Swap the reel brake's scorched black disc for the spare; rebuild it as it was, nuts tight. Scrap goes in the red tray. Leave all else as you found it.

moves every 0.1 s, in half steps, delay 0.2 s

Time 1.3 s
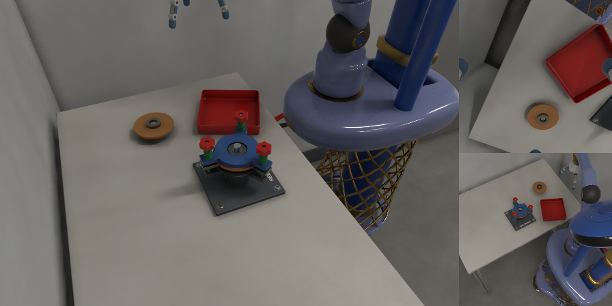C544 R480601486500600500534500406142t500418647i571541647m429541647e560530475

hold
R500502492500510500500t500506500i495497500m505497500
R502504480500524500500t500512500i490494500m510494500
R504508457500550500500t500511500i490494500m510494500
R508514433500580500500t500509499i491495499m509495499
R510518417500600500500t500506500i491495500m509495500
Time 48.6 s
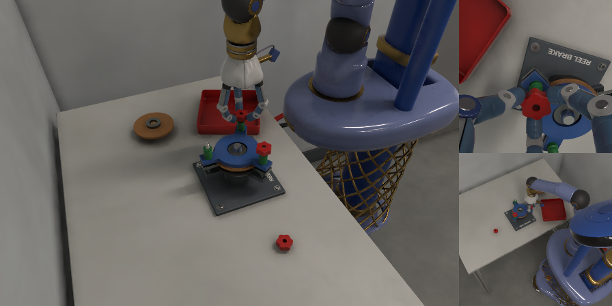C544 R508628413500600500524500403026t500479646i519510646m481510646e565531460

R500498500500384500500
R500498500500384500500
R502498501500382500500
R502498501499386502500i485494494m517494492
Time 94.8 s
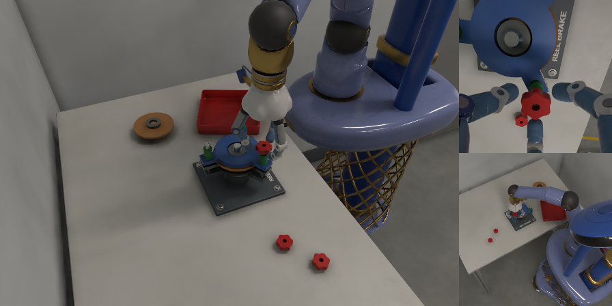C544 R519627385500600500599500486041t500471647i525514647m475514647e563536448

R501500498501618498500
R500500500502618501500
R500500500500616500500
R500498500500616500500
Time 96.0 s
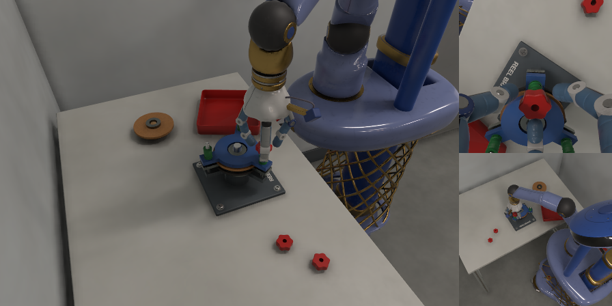C544 R519627385500600500405500468042t500471647i525515647m475514647e571537442

R499500502500618500500
R499498502500618500500
R500498500500616500500e522508482
R500500500500614500500t500503500i497498500m503499500
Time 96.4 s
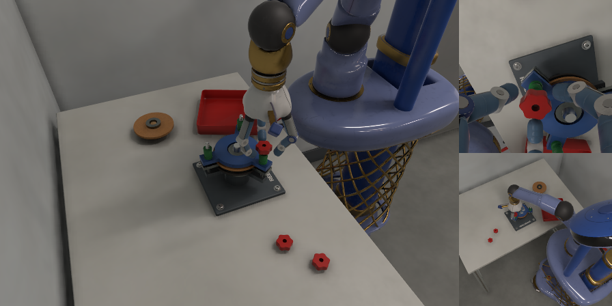C544 R519627385500600500416500554042t500471647i525515647m475514647e574538439

R500500500502598501500t500509500i493496500m508496500
R499500502502574501500t500502499i498499499m503499499
R500500500499540502500t500506498i492495497m508495497
R500500500499514502500t500504500i496498500m503498500
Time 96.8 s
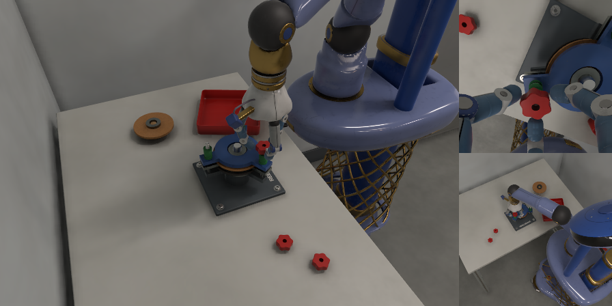C544 R519627385500600500478500598032t500477647i521512647m479512647e579540435

R500500500500502500500t500503501i500500501m499500501
R500500500500494500500t500501499i498499499m503498499
R500500500500470500500t500505497i491495495m510494495
R499500502500440500500t500510495i485491492m516491492
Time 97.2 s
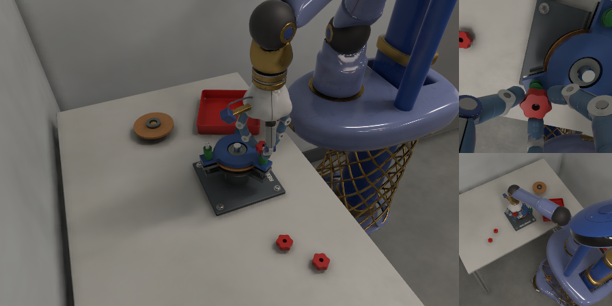C544 R519627385500600500490500599030t500478647i520511647m480512647e580540434

R500500500500412500500t500511495m516492492
R500498500500392500500
R500498500500384500500e483494514
R500498500500384500500
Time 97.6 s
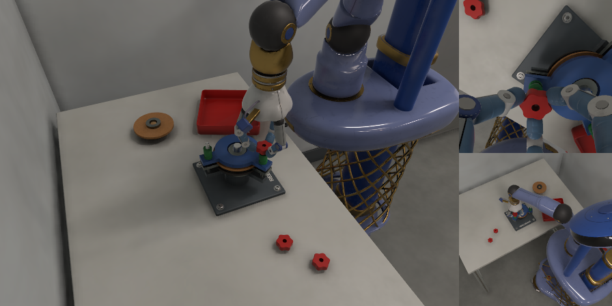C544 R519628385500600500442500581026t500479645i518511645m481510646e577539437

R500498500500382500500
R500498500500382500500
R500498500500382500500
R500498500501384498500
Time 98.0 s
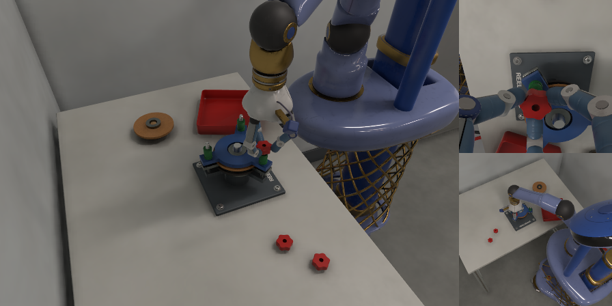C544 R519627385500600500400500505026t500479645i518511645m481510646e573537440

R500498500501384498500
R500498500500382500500t500509496m516494492e489498507
R500498500500382500500
R500498500500382500500
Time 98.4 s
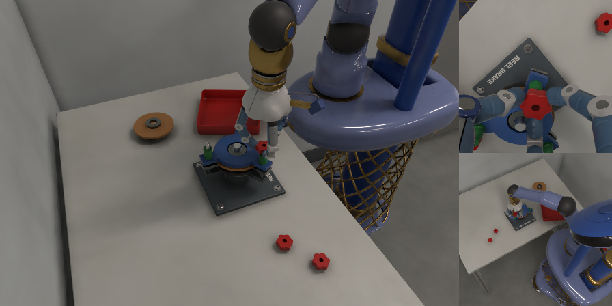C544 R519627385500600500433500426026t500479645i518511645m481510646e569536443

R500498500500382500500
R500498500500384500500
R500498500500384500500
R500498500500382500500
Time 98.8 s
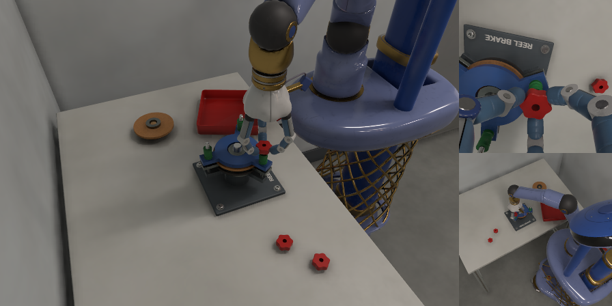C544 R519627385500600500516500401026t500479645i518510645m482510646e567536445

R500498500500382500500e493500504
R500498500500382500500
R500498500500382500500
R500498500500384500500
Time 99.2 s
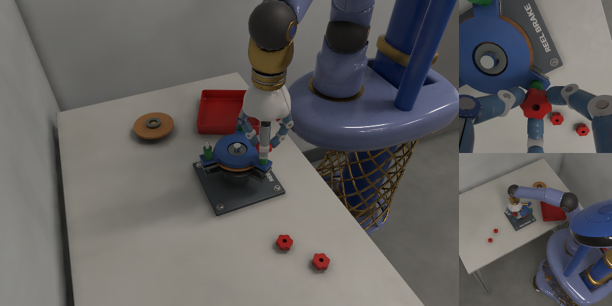C544 R519627385500600500587500451026t500479645i519510645m482511646e564536447

R500498500500384500500
R500498500500386500500
R500498500500402500500i485493493m515494493
R500498500500426500500
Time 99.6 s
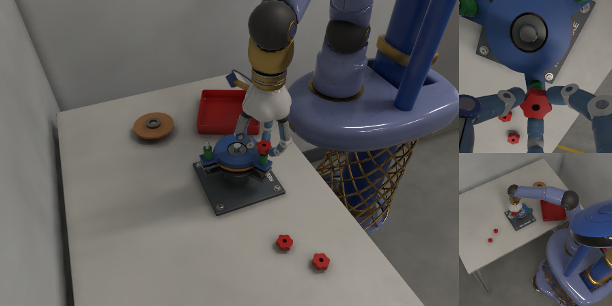C544 R519627385500600500593500536026t500479645i519510645m482511646e562536448

R500498500500458500500
hold
hold
hold
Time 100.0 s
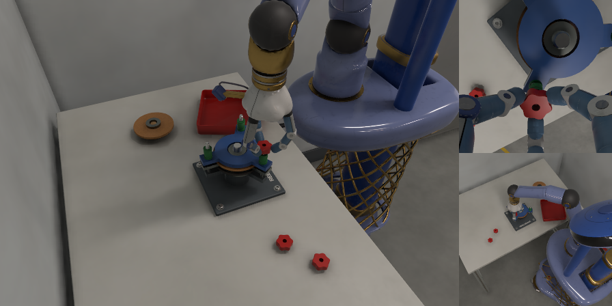C544 R519627385500600501567500574026t500479645i519510646m482511646e560536449

Rt500505498i492496497m508497497
Rt500499500i499500500m500499500
Ri501500500m499500500
R500500500500504500500t500498500i501501500m499501500
R500500500500528500500t500498500i502501500m499501500
R500500500500558500500t500497500m498501500e512500493
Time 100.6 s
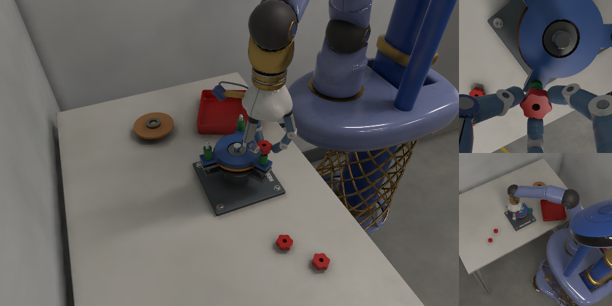C544 R519627385500600501568500573030t500478646i520511646m480511646e560536450

R500500500500586500500t500497500i503502500m497502500
R502500501500606500500
R499500502500614500500t500498500m498501500
R499500502500616500500t500498501i502501500m498501500
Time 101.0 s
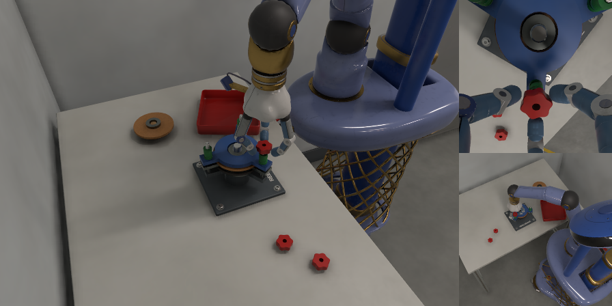C544 R520627385500600500595500531036t500474646i523513646m478513646e562536448

R500500500500616500500t500498501
R500500500500616500500
R500498500500616500500t500499500
R500498500500616500500m499500500e516502488
